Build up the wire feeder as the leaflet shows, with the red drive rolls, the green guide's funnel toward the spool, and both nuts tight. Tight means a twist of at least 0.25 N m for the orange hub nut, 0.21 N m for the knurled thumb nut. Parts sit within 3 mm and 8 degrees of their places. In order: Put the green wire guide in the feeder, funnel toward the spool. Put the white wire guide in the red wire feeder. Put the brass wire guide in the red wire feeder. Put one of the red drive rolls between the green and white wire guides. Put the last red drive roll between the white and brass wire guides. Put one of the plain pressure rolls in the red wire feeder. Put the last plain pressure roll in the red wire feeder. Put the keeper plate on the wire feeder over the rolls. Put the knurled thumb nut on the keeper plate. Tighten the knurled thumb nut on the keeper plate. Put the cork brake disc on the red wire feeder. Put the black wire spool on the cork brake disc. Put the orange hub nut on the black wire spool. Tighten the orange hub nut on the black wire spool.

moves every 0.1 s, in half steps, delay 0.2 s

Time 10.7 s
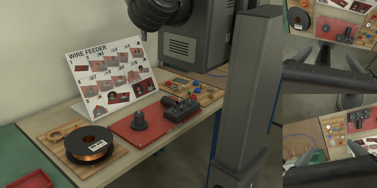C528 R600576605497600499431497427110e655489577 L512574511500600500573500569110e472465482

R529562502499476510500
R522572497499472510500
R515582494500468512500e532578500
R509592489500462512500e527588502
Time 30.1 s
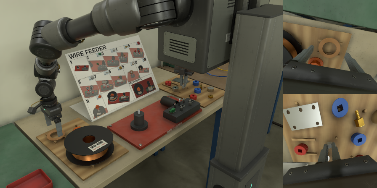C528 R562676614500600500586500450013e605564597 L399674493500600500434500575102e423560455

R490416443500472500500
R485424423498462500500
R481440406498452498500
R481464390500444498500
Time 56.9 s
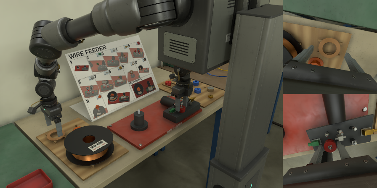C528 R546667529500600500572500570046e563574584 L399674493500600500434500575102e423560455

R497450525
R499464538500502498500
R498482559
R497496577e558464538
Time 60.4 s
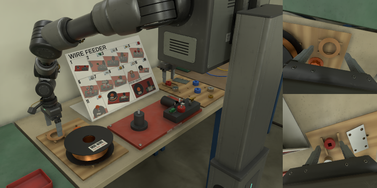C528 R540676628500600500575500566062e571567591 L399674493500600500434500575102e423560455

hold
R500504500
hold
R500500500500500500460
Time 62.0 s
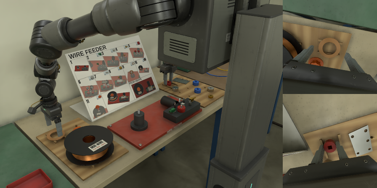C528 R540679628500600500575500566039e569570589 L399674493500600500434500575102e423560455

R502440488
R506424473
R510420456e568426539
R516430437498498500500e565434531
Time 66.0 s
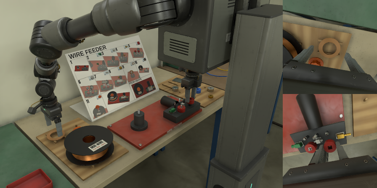C528 R559664542500600499572500570039e584569594 L399673493500600500434500575102e423560455

R501498496
R504500499
R503500504
R501498504
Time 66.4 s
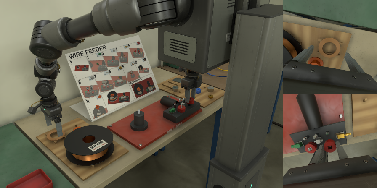C528 R559664542500600500572500569039e583569594 L399674493500600500434500575102e423560455

R498498502
R500502498
R500514498
R500524500
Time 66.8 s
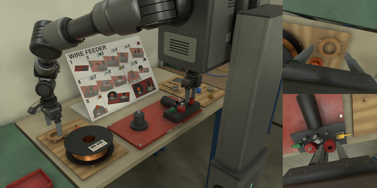C528 R559664542500600500572500570039e584569594 L399673493500600500434500575102e423560455

R500522500
R500514500
R500506500
hold
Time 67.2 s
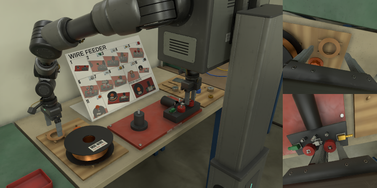C528 R559668542500600500572500570039e585572593 L399674493500600500434500575102e423560455

hold
R500502500500500500515
R500502500500500500507
hold
hold
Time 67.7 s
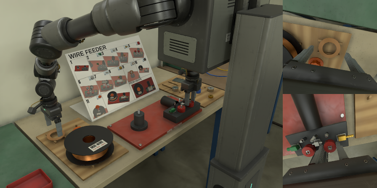C528 R559669542500600500572500570046e585572593 L399674493500600500434500575102e423560455

hold
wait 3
R500490500
R500478500500500500516e489482508
R500458502e484468512
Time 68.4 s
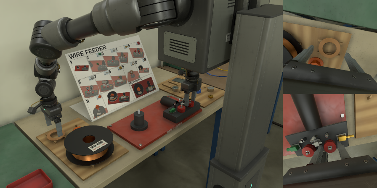C528 R559668542500600500572500570046e585572593 L399674493500600500434500575102e423560455

R499446508500498500500
R499450520500496500500
R497466535500496500500
R493482553500494500500
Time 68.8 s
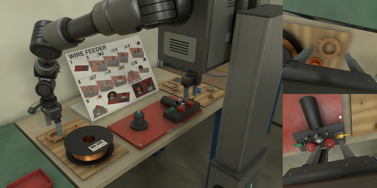C528 R559659544500600500571500571062e583565596 L399674493500600500434500575102e423560456

R489494568500490498500
R487500585500488498500
R484500601500486500500
R483498611500486500500
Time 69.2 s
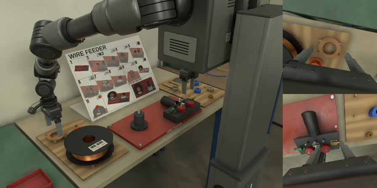C528 R556657560500600500565500576062e591558599 L399674493500600500434500575102e423560456

R482498618500486500500e530464512
R480498618500484502500e519468509
R480500618500484502500e509474507
R483508609500486500500
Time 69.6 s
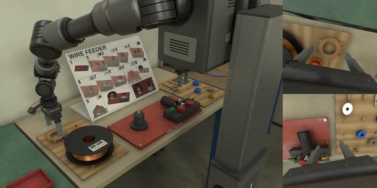C528 R552657584500600500557500582062e598551602 L399674493500600500434500575102e423560455

R487518595500488500500
R490536576502490500500
R493556564502492500500
R496568543502494500500
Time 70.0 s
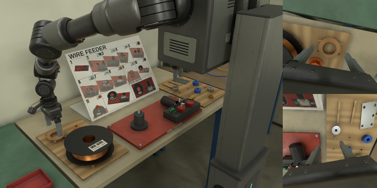C528 R550660601500600499551500586062e596550602 L399673493500600500434500575102e423560455

R496566529502496502500
R498552514
R499532504
R500516500
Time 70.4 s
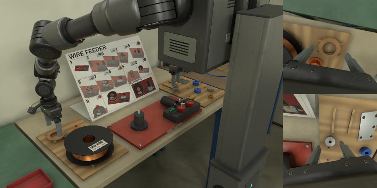C528 R549674608500600500548500588062e590559599 L399674493500600500434500575102e423560455

R500504498500500500500
hold
hold
hold
hold
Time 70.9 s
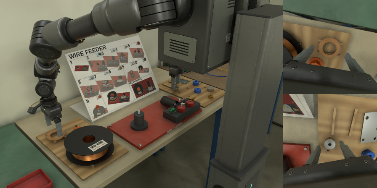C528 R549675608500600500548500588062e590560599 L399674493500600500434500575102e423560455

hold
R500510500
R500518500
R500524498
R500522498
R500514500
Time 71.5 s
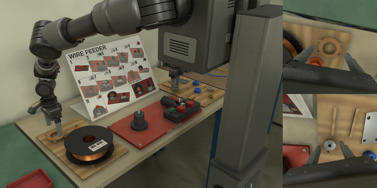C528 R548678608500600500548500588062e588562598 L399674493500600500434500575102e423560455

hold
hold
R502500498500500500460
R500500500500500500460
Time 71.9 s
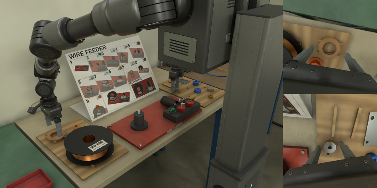C528 R548680608500600500548500588062e588564597 L399674493500600500434500575102e423560455

R500500500500500500460
R500500500500500500460
R500498500500500500490
R500498500500500500490
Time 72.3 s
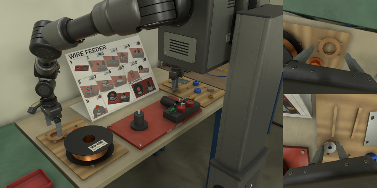C528 R548680608500600500548500588039e588564597 L399674493500600500434500575102e423560455

R500498500500500500490
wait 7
R500498498
hold
hold
hold
R500490500
R500480500
R499462496
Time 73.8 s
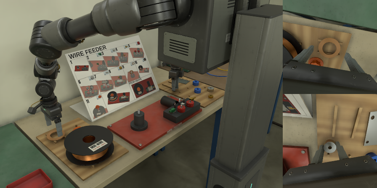C528 R548679608500600500548500588039e588563597 L399674493500600500434500575102e423560455

R496444488
R496426474500498500500
R494416458500496500500e519444518
R492424441500496500500
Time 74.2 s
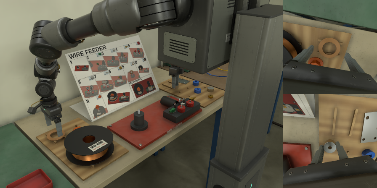C528 R548671606500600500547500588039e592556600 L399674493500600500434500575102e423560455

R490436425500494500500
R487458407498492498500
R483474393498492498500
R482488381500492500500
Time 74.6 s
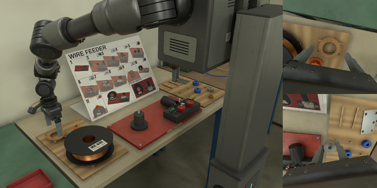C528 R546657593499600501544500590039e593549602 L399674493500600500434500575102e423560456

R483496373500492500500e440520488
R484500373500490500500
R485500379498490500500
R487500389498492498500
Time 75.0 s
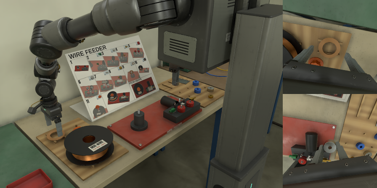C528 R543654569500600501539500592039e582553600 L399674493500600500434500575102e423560455

R487502403500494498500
R489502417500494500500
R491502433500494500500
R493510448
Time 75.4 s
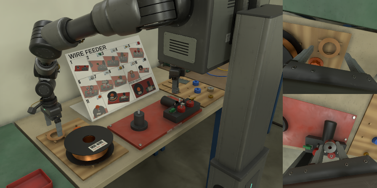C528 R540655545500600500533500594039e567559593 L399674493500600500434500575102e423560455

R495520464498498500500
R497524480
R501522492500498500500
hold
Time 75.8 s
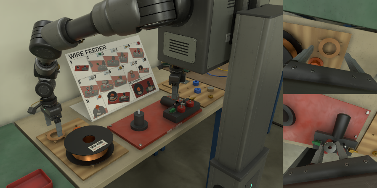C528 R539658538500600500531500595039e562564589 L399674493500600500434500575102e423560455

R500504500
hold
hold
hold
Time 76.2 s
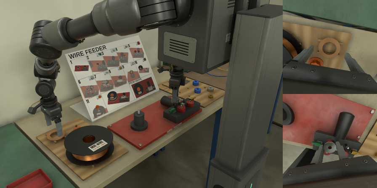C528 R539660537500600500531500595039e562565588 L399674493500600500434500575102e423560455

R500498500
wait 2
R500500498
R500502498
R500504498
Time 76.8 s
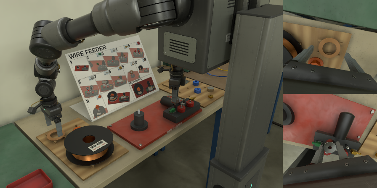C528 R539660537500600500531500595039e562565588 L399674493500600500434500575102e423560455

R500506498
R500512498
R500518498
R500520500e501510496
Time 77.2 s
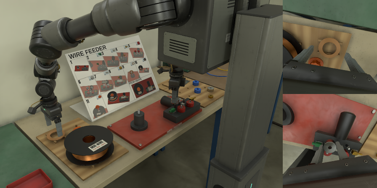C528 R539662537500600500531500595039e562567588 L399674493500600500434500575102e423560455

R502522500e501510496
R500522498
R500520500
R500514500
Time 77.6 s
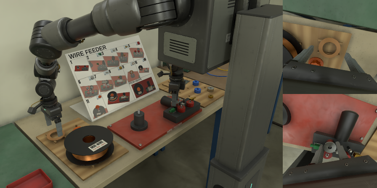C528 R539667537500600500531500595039e562569586 L399674493500600500434500575102e423560455

R500508498
hold
hold
hold
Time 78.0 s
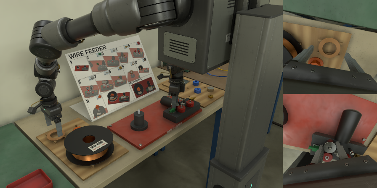C528 R539669537500600500531500595039e563571586 L399673493500600500434500575102e423560455

R500502498500500500514
R500502498500500500504
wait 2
R500502502
hold
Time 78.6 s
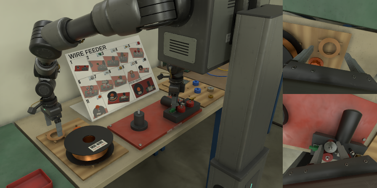C528 R539669536500600500530500595042e563571586 L399674493500600500434500575102e423560455

hold
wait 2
R500492502
R500482502500502500520
R505460503
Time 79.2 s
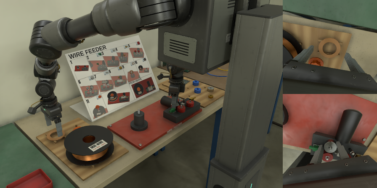C528 R539668536500600500531500595043e562571586 L399674493500600500434500575102e423560455

R509446505500502500500
R518448516500506500500
R526462527500510500500
R538478539500516500500
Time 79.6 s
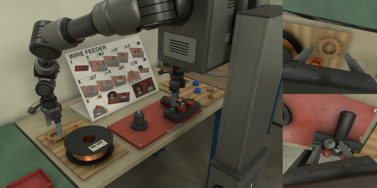C528 R541659538500600500533500594062e563564589 L399674493500600500434500575102e423560455

R547492550500522500500
R559500564500526500500
R569502575500530500500e616474536
R580502580498534500500
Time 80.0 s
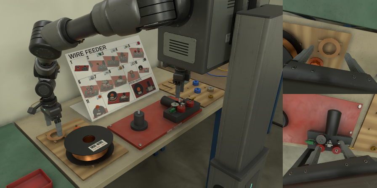C528 R550656548500600500546500589062e578560596 L399674493500600500434500575102e423560455

R584500583500536500500
R587500591500538500500
R586500593500538500500
R584500593500538500500
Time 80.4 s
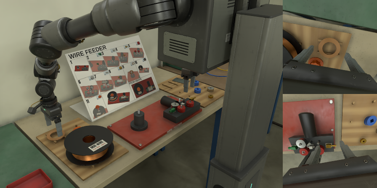C528 R566657566500600500567500574062e606554601 L399674493500600500434500575102e423560455

R581500590500536500500e605464486
R581500590500536500500e592466481
R579502588500536500500e580472479
R571508579500532500500e560484480
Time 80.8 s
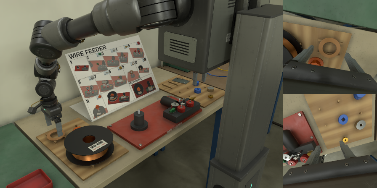C528 R581657583500600500582500557062e629547598 L399674493500600500434500575102e423560455

R564516570502528500500e542490484
R555536559502524500500
R543556547500520500500
R529570534500514500500
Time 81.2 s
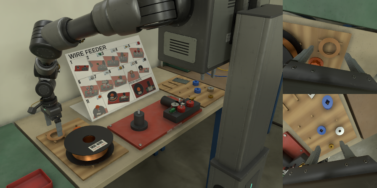C528 R597660600500600500594500535062e638545595 L399673493500600500434500575102e423560455

R519570524502508500500
R510552511
R504532501
R500514500
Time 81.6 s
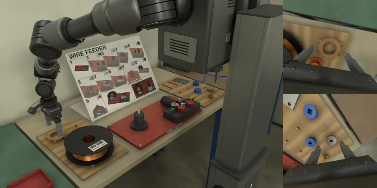C528 R601674605500600500596500529062e635552595 L399674493500600500434500575102e423560455

hold
hold
hold
hold
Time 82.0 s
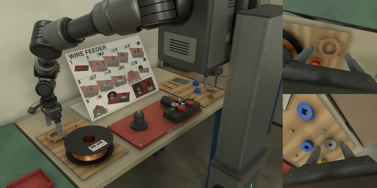C528 R601676605500600500596500529062e634554595 L399673493500600500434500575102e423560455

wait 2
R502506498
R504514497
R504520497
R502520500
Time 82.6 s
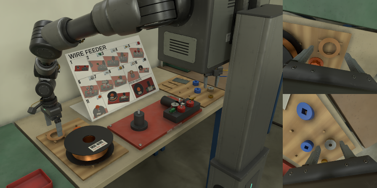C528 R602677605500600500596500529062e633555595 L399674493500600500434500575102e423560455

hold
hold
R500500498
R500500498500502500460
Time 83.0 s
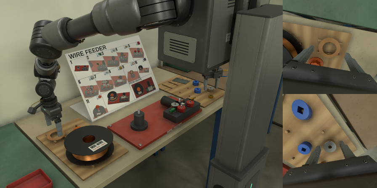C528 R602680605500600500596500529062e632556595 L399674493500600500434500575102e423560455

R500500500500502500460
R500500500500500500460
R500500500500500500460
R500500500500500500461
hold
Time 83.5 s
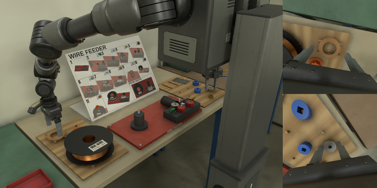C528 R602680605500600500596500528038e632556595 L399674493500600500434500575102e423560455

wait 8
R502492500
R502482498
R497462496
R493444491
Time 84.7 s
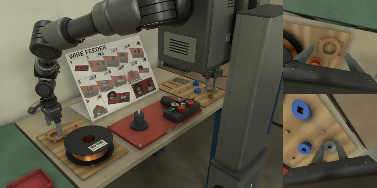C528 R602678605500600500596500528038e633555595 L399674493500600500434500575102e423560455

R481424478
R469414466
R455422452e505464505
R443438441e484476512
